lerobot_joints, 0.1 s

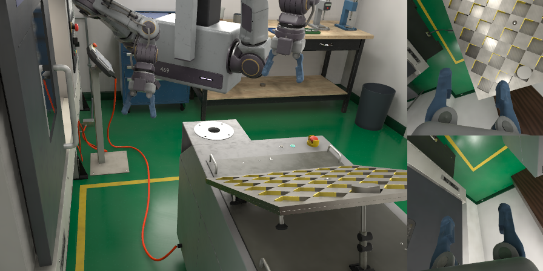R joints 129 13 77 130 68 1 9, 330 -34 1243, 45 13 -88, -31 95 -2, 72. L joints 168 -7 -55 96 -65 -74 9, 298 368 1435, 0 0 -100, 0 100 0, 72. Torso joints 705. Base. Camera 1211 544 1738, -81 -34 -47, -41 91 6
{"right_j1.pos": 128.9, "right_j2.pos": 13.1, "right_j3.pos": 76.7, "right_j4.pos": 129.7, "right_j5.pos": 67.9, "right_j6.pos": 0.8, "right_j7.pos": 9.4, "right_grip.pos": 100, "left_j1.pos": 167.8, "left_j2.pos": -7.4, "left_j3.pos": -55.3, "left_j4.pos": 96.0, "left_j5.pos": -64.6, "left_j6.pos": -74.1, "left_j7.pos": 9.3, "left_grip.pos": 100, "t1.pos": 704.9, "forward.pos": 0.0, "left.pos": 0.0, "turn_left.pos": 0.0}

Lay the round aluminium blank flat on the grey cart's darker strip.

{"right_j1.pos": 128.9, "right_j2.pos": 13.2, "right_j3.pos": 76.7, "right_j4.pos": 129.8, "right_j5.pos": 67.9, "right_j6.pos": 0.9, "right_j7.pos": 9.4, "right_grip.pos": 100, "left_j1.pos": 167.7, "left_j2.pos": -7.4, "left_j3.pos": -55.3, "left_j4.pos": 95.9, "left_j5.pos": -64.6, "left_j6.pos": -74.2, "left_j7.pos": 9.4, "left_grip.pos": 100, "t1.pos": 704.9, "forward.pos": 0.1, "left.pos": 4.8, "turn_left.pos": 4.7}
